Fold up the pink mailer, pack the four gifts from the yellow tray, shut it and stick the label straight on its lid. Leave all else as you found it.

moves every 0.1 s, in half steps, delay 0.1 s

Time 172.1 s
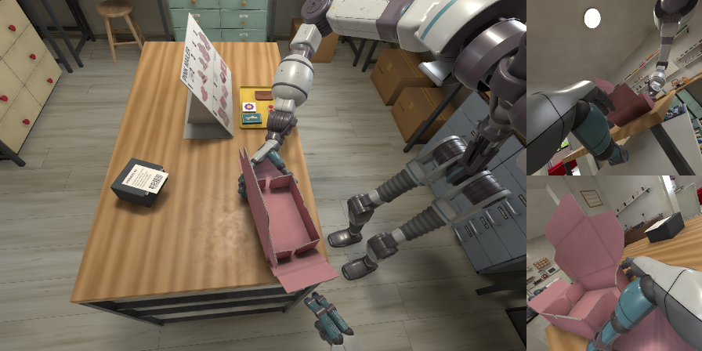C556 R519688359530541414408490463119t534476648i534662633m507648650e563620510 L548688266458553573527585454083t521494653i530391655m506391655e681667233

L505482512t500489500i500511500m500511500e509496497
L503480509t500490500i500505500m500505500e507494498
L503480509t500498500i500504500m500505500e505494497
L500482515502502501500t500498500i500504500m500504500e502498499
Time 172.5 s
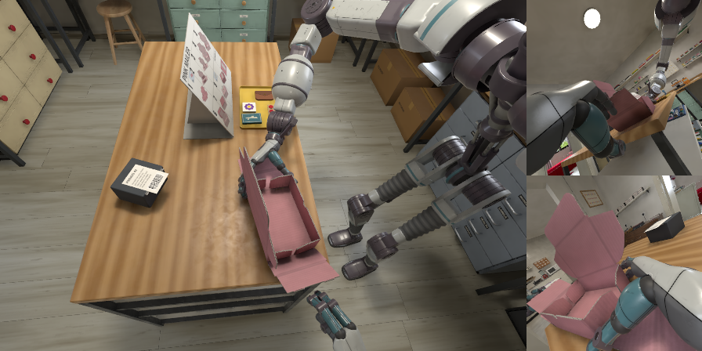C556 R519688359530541414408490463119t534476648i534662633m507648650e563620510 L548685269458553573527585454057t521480653i529403655m506403655e683666232

L496482522i500503500m500501500
L492482527t501490499i500507499m500503499
L491484529500502500500t500499500i500501500m500501500
L493484529t500501500
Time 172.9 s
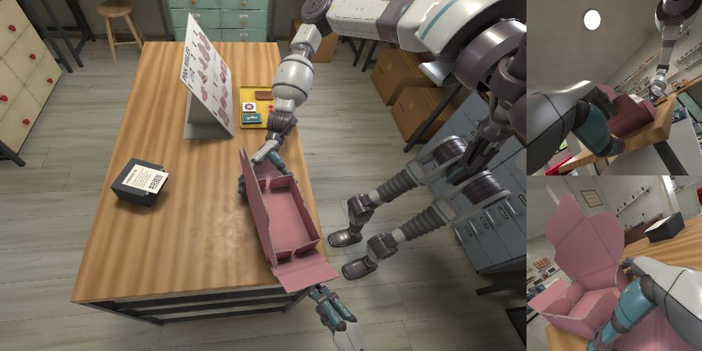C556 R519688359530541414408490463119t534476648i534662633m507647650e563620510 L548681273459553574526585454049t521477653i529408655m506406654e683666232

L492482527
L491482531e492500498
L489478536501502502500e490502499
L489480538
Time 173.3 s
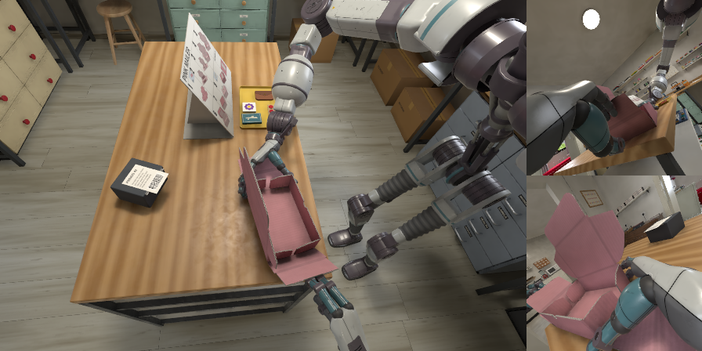C556 R519688359530541414408490463119t534476648i534662633m507648650e563620510 L546678279459553574526585454050t521477653i529407655m506407655e681667232

L486482540502502501500
L486484540502502501500
L487484542
L488490540502502501500m500499500
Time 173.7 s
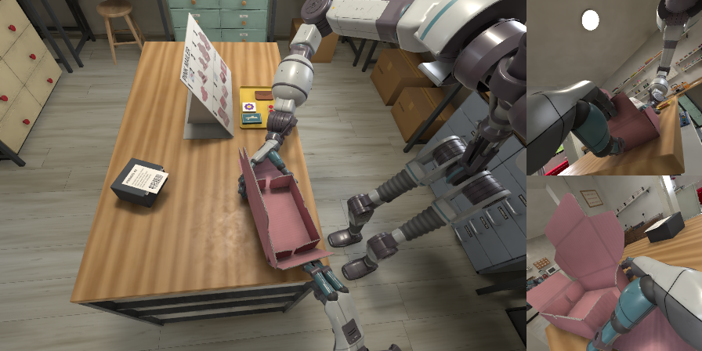C556 R519688359530541414408490463119t534476648i534662633m507648650e563620510 L544674287460552576524585454050t521477653i529407655m506407655e678668233

L489496536500502500500e484504504
L488500532500504500500e483502501
R500500500 L487500530i501499500
L488504532498504499500
